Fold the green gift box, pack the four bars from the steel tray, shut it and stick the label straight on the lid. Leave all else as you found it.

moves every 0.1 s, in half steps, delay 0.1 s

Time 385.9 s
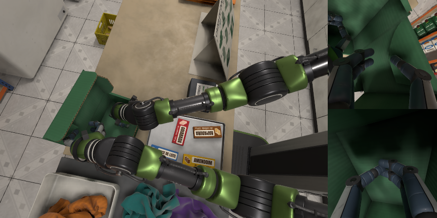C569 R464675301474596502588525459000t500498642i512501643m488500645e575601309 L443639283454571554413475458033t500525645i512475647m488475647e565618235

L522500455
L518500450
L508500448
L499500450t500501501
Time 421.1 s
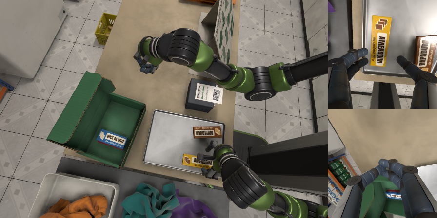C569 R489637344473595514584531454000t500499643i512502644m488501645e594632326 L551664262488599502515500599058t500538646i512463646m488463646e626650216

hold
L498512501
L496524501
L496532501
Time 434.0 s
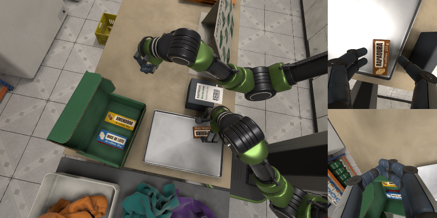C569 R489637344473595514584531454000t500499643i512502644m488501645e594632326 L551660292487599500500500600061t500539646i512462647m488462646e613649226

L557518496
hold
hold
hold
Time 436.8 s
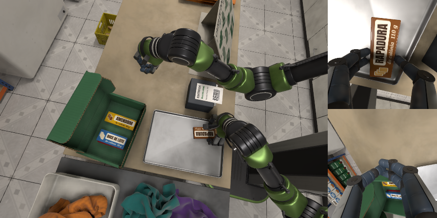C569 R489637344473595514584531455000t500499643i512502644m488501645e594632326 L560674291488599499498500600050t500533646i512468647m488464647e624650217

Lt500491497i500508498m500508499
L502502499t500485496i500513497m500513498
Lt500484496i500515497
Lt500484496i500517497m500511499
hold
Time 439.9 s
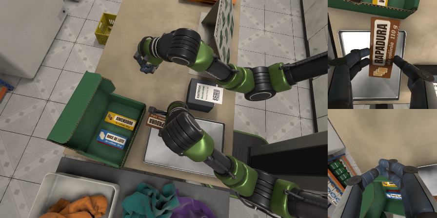C569 R489637344473595514584531455000t500499643i512502644m488501645e594632326 L509649293483598505528500596045t500529645i512468647m488468646e581637239

L400494515
L401498514
L415500512
L434502512500500500500
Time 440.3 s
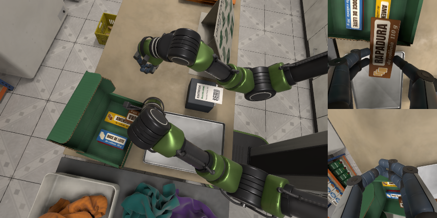C569 R489637344473595514584531454000t500499643i512502644m488501645e594632326 L490649296483598506530500595045t500529645i512468647m488468646e567627243

L445502516
L448502516499498498500
L445502516
L448504513499500498500
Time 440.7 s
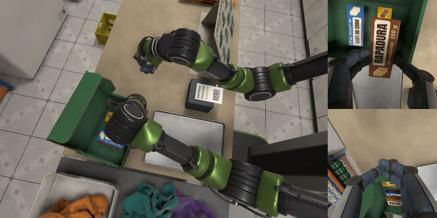C569 R489637344473595514584531455000t500499643i512502644m488501645e594632326 L478649298483598505530500595045t500529645i512468647m488468646e559618245

L459512511499500498500
L474520507500500497500
L483526504500500497500
L487528503500500497500
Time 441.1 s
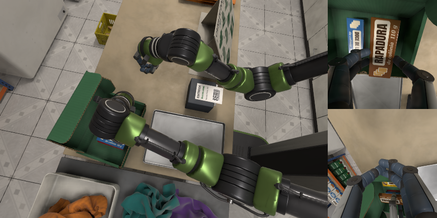C569 R489637344473595514584531454000t500499643i512502644m488501645e594632326 L470652301486599504530500595045t500529645i512468647m488468646e552609248

L493532504
L497540503
L498546501
L498544501
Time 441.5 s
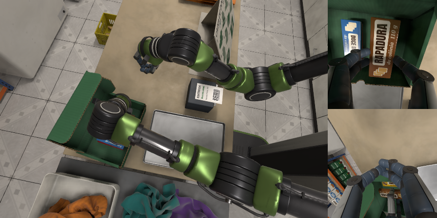C569 R489637344473595514584531455000t500499643i512502644m488501645e594632326 L468658301487599504530500595045t500529645i512468647m488468646e550606248

L500530500
hold
hold
hold
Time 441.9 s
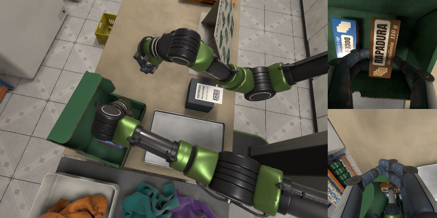C569 R489637344473595514584531454000t500499643i512502644m488501645e594632326 L467665302487599504530500595045t500529645i512468647m488468646e549605248

hold
hold
hold
L503496497
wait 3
L503506500
L504514502
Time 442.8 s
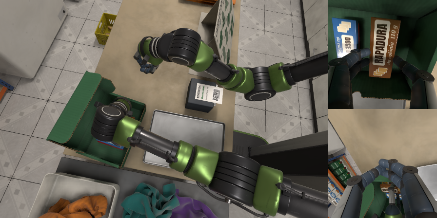C569 R489637344473595514584531454000t500499643i512502644m488501645e594632326 L467665301487599504530500595045t500529645i512468647m488468646e549605248

L504520502
L503520500
L503516500t500486497i500517495m500510498
L503510500
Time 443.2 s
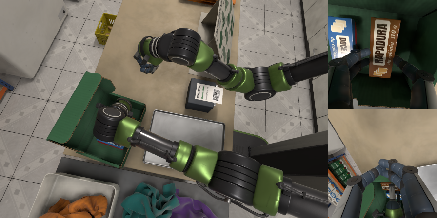C569 R489637344473595514584531454000t500499643i512502644m488501645e594632326 L467669302487599504530500595045t500529645i512468647m488468646e549604249

L503504500
hold
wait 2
Rt500514492i500493496m500490494 Lt500492498i500508498m500505499
Rt500488502i500516503m500515502 Lt500499500i500501500m500500501
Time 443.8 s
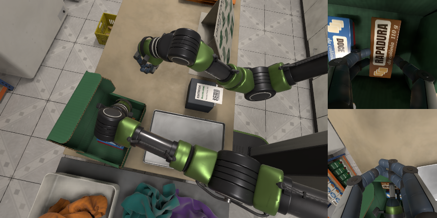C569 R489637344473595514584531454000t500499643i512502644m488501645e594632326 L467670302487599504530500595045t500530645i512469646m488468646e549603249

Rt500459504i500536505m500536504 Lt500502500i500499500m500498500
Rt500452504i500550503m500550502 Lt500503500i500498500m500497500
Rt500462501i500539500 Lt500503500i500497500m500496500
Rt500478498m500524498 Lt500505500i500496500m500496500
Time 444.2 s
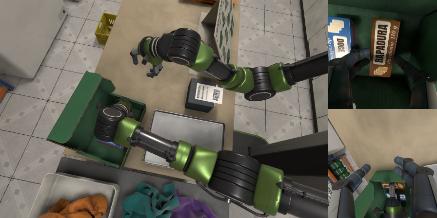C569 R489637344473595514584531454063t500459648i512540649m488539649e594632326 L467670302487599504530500595050t500533645i512467647m488466647e549603249

Rm500510498 Lm500498500
hold
hold
hold
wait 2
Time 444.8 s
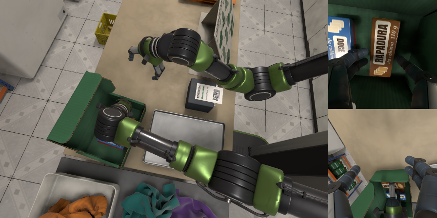C569 R489637344473595514584531454093t500444646i512554647m488555647e594632326 L467670302487599504530500595057t500537645i512463647m488463647e549604249

R499490496 L505490496
R491476492500498500500 L506476495
R485462489499496498500 L508462491
R484454487499494498500 L509458489
R481452487499494498500 L514452488500500503500
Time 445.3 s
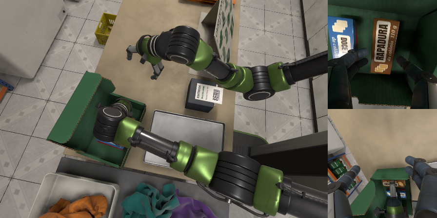C569 R488634343473595514584530455093t500444646i512554647m488555647e592630326 L467667301487599504530500595057t500537645i512463647m488463647e550605248

R481454487500494497500 L519442489501500504500
R480456486500494497500 L525432486502500509500
R480456486499494498500 L526430488504500510500
R485464489 L523442490502500509500
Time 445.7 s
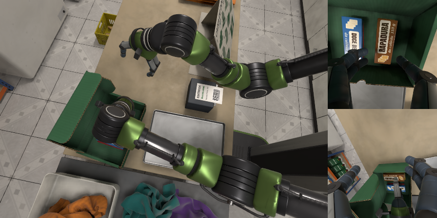C569 R484626341474596512586529458093t500444646i512554647m488555647e586625325 L470657299484599505530500595057t500537645i512463647m488463647e554612246

R493478495500498500500 L515466495
R499490498
hold
hold
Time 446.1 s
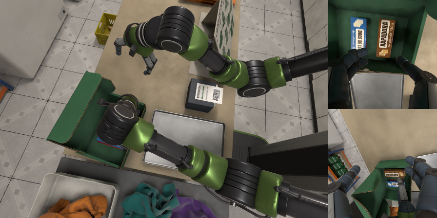C569 R482621340474596512587528460093t500444646i512554647m488555647e582622325 L473650298480598506530500595057t500537645i512463647m488463647e556616245

hold
R472490489499496498500 L523494475504498510500t500504500i500496500m500496500
R441484477499494498500 L543490452507498520500t500513500i500487500m500488500
R417476468499492498500 L560494435509498529500t500520500i500480500m500480500
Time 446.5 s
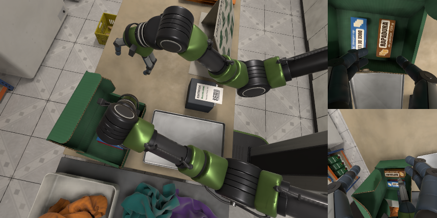C569 R480621339475596511588528460093t500444646i512554647m488555647e581621325 L473649297479597507530500595059t500538645i512463647m488462647e557617245

R413474464499492498500 L566496432509498532500t500525500i500476500m500476500
R412470462499490498500 L569496433508498530500t500523500i500474499m500478500
R418472460499490498500 L563494438509498529500t500514500i500482499m500486500
R438482453 L542506448508498528500t500510499m500490499
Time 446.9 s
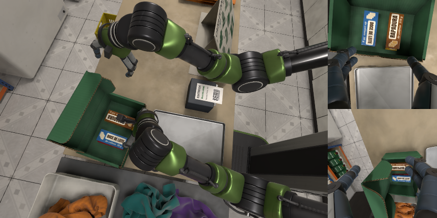C569 R465617333476597509590525465093t500444646i512554647m488555647e571607323 L484648286461591511528500596112t500565646i512436647m488436647e574634235

R460496447498496501500 L520522459508498525500
R474508443500496500500 L507532468507498523500t500503500m500497500
R477512443 L502534472506500522500
R479512445500496500500 L503534473506500522500
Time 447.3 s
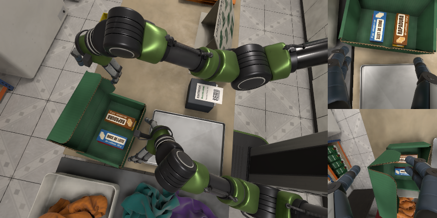C569 R455616324477597508591524468093t500444646i512554647m488555647e565597319 L488651278447583516527500596126t500575645i512426646m488426646e588642228

R479514445 L503534476506498522500
R482522449 L497532487503498516500
R487528451 L489528496502500509500
R489534454 L484524506
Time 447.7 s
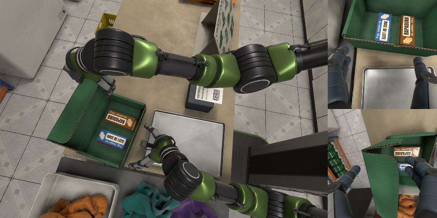C569 R451619314477597508592524469093t500444646i512554647m488555647e563591314 L488657274437575518527500596126t500575646i512426646m488426647e597646225

R490534455 L482524507
R497524469 L488514508
R501510486
hold
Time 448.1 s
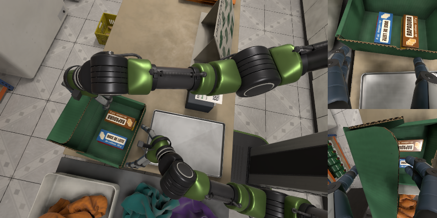C569 R449625306477597508592524469093t500444646i512554647m488555647e562588310 L485662274436574518527500596126t500575646i512426646m488426647e596645225

hold
hold
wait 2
L501498502
L500498503
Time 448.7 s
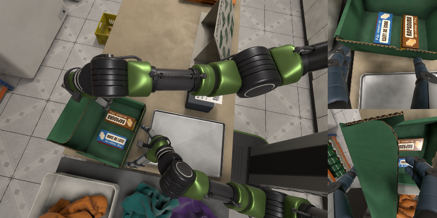C569 R449625306477597508592524469093t500444646i512554647m488555647e562588310 L485662275436574518527500596126t500575646i512426646m488426647e596645225

hold
hold
hold
R508496501 L498498501
R516492500 L494496502
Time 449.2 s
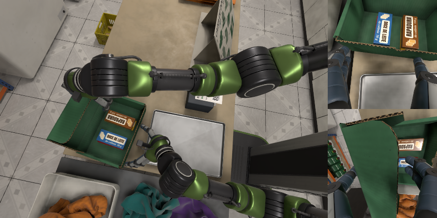C569 R449625306477597508592524469093t500444646i512554647m488555647e562588310 L484662275436574518527500596126t500575646i512426646m488426647e595645225

R526490496
R533492492
R541492489
R546494486
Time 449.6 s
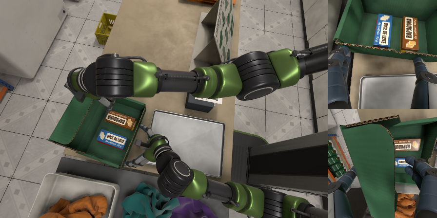C569 R452624305477597507592525469093t500444646i512554647m488555647e564593310 L483661275436574518527500596126t500575646i512426646m488426647e594645225

R549498484
R551502482500500503500
R551504482501500504500
R550506481502500506500
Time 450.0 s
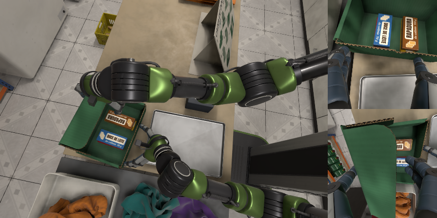C569 R460624302476597507592525469094t500443646i512554647m488555647e570603309 L483661275436574518527500596126t500575646i512426646m488426647e594645225

R549510484502500506500t500502500
R546514486504500507500
R533512492502500506500
Rt500503500
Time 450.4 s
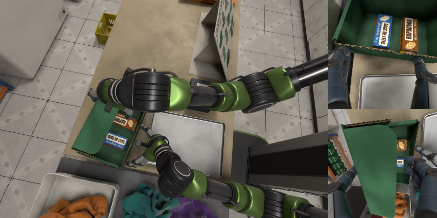C569 R468626299472596509591529470095t500443645i512554647m488555647e577613307 L483661275436574518527500596126t500575646i512426646m488426647e594645225

R506500500
Rt500504500
hold
R506498500
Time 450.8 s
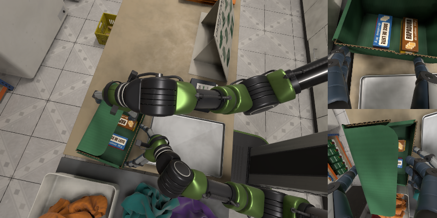C569 R470627299471595509590531470094t500444645i512554647m488555647e578615307 L483661275436574519527500596126t500575646i512426646m488426647e594645225

R514504498500502503500 Li500500501
R523510496501502504500
R529516494502502506500 Lt500499500
R529518494502502509500
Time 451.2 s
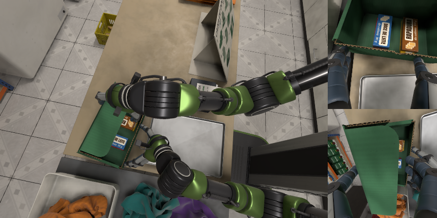C569 R472628298469595510590532469093t500444645i512554647m488555647e580617307 L483661275436574518527500596126t500575646i512425647m488426647e594645225

R530522492504500510500 Li500501500
R532524491504500510500
R533526492504500510500
R532526494504500510500t500503501
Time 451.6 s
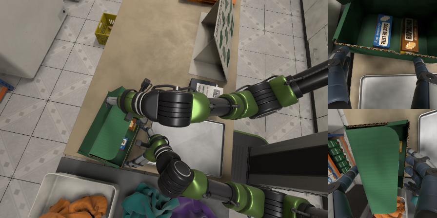C569 R477632297463592512587538470093t500444645i512554647m488555647e587623306 L483661275436574518527500596126t500575645i512426647m488426647e594645225

R527522495504500510500
R520518496504500510500
hold
R507504499
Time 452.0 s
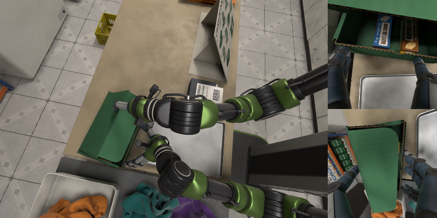C569 R481636296458590514585545471093t500445646i512554647m488555647e594629307 L483661275436574518527500596126t500575645i512426647m488426647e594645225

hold
hold
hold
R504502502 L511494485
R507504499t500502500 L518488466
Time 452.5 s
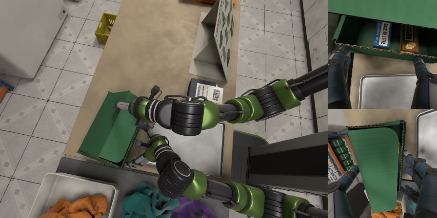C569 R481636295457589514584545471093t500445646i512554647m488555647e595630307 L483661275436574518527500596126t500575645i512426647m488426647e594645225

R510506499 L524476448
R513506497500502497500 L521462439
R513508497499502496500 L516450442
R516508497498500494500 L508444451
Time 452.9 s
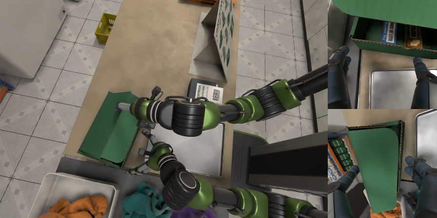C569 R482637295458589514585545471093t500444645i512554647m488555647e596631307 L487658267436574519527500596126t500575645i512426647m488426647e597646223

R516510497498500494500 L497442469
R516510497498500494500 L487444485
R516512494498500494500 L477460498
R516512494 L472476508
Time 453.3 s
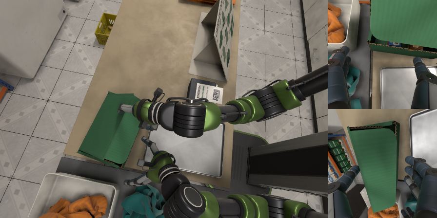C569 R484639294461591513586541470093t500444645i512554647m488555647e596631307 L486648260436574519527500596126t500575645i512426647m488426647e594645221

R513510497497500497500 L471498512
R511508498 L474508512
R507504499500500497500 L477516510
R507502499499500496500 L478520508t500501500
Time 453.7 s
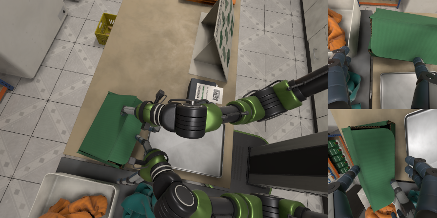C569 R486641293463592512587539470093t500444645i512554647m488555647e597632307 L481646262436575518527500596126t500575645i512426647m488426647e589643223

R507502499 L477522510
R506504500 L475522508
R506504500 L484514506
L493506504t500499500
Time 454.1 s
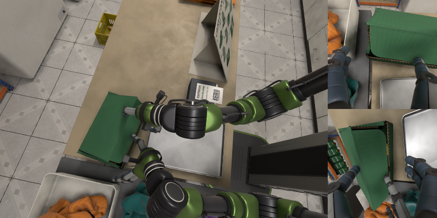C569 R487642293465593512588537470093t500444645i512554647m488555647e597632307 L476650263436575519528500596126t500576645i512426647m488426647e586642223

hold
Rt500503501
Lt500499501
hold
R504504499499500498500t500503500 L501502502
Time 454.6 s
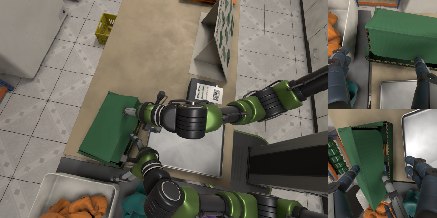C569 R488642293464593512588537470093t500444646i512554647m488555647e598632307 L475651263436574519528500596126t500576645i512426647m488426647e586642223

R506508498499500496500 L501506502t500498501
R509512498498500494500 L503508503
R510512496 L503508503
R510514496499500496500 L503506503t500499500
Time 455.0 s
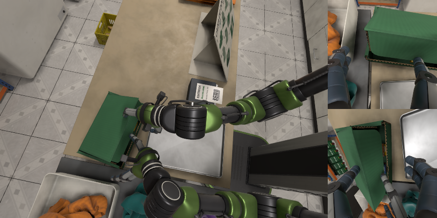C569 R488644293466593511588536469093t500444645i512554647m488555647e598632307 L475652263436575519528500596126t500575646i512426647m488426647e586642223

R510516496 L504504502
R509516498 L507502499
R509518498499500496500 L513500497
R510518499498500494500 L522494494
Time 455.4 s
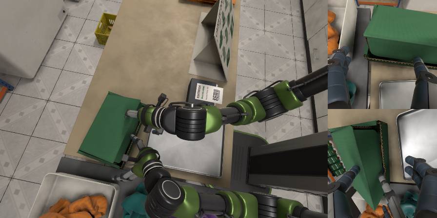C569 R489646292468594511589534469093t500444645i512554647m488555647e599633307 L476654264436574519528500596126t500574646i512426647m488426647e587642223

R513520500498500494500 L529490494t500501500
R513522500498500494500 L533488490
R511522498498500494500 L534486487
R511522498498500494500 L534486484
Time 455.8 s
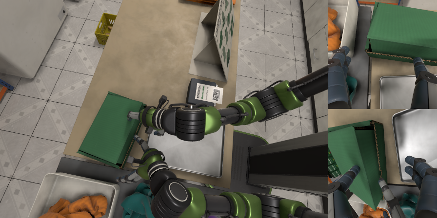C569 R491650292471595510590531469093t500444645i512554647m488555647e599633307 L480652262436574518527500596126t500575646i512426647m488426647e590644222

R509522498498500494500 L531486484
R507522499498500494500 L527488485
R506520498 L524492488
hold
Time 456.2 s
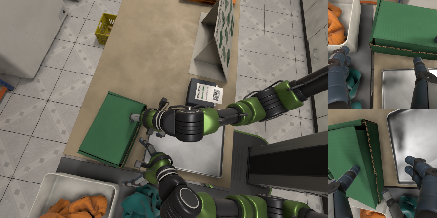C569 R492654291474596509591527468093t500444645i512554647m488555647e600634307 L485650259436574518527500596126t500575646i512426647m488426647e594645221

R504506499499500498500 L509496498
hold
hold
hold
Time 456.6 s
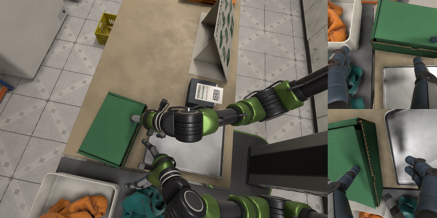C569 R493656291475597508591526468093t500445645i512554647m488555647e600634307 L487650258436574518527500596126t500575646i512426647m488426647e596645221

R501504502
R503510500
R503512500
R503512500
R503510500t500501501
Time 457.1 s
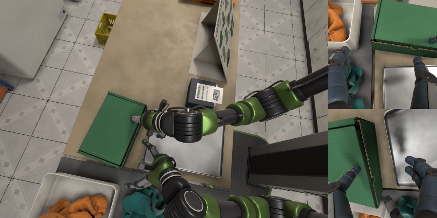C569 R493657291475597508591526468092t500445645i512554647m488555647e601634308 L487650258436574518527500596126t500575646i512426647m488426647e596645221

R504508502
R504506502t500501500
R504506502t500501500
hold
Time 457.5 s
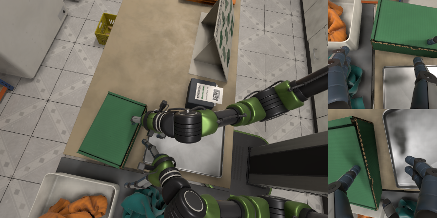C569 R493659291475597508591526468092t500445646i512554647m488555647e601635308 L487650258436574518527500596126t500575646i512426647m488426647e596645221

Rt500501500
hold
hold
R501496502
R500490503t500501500
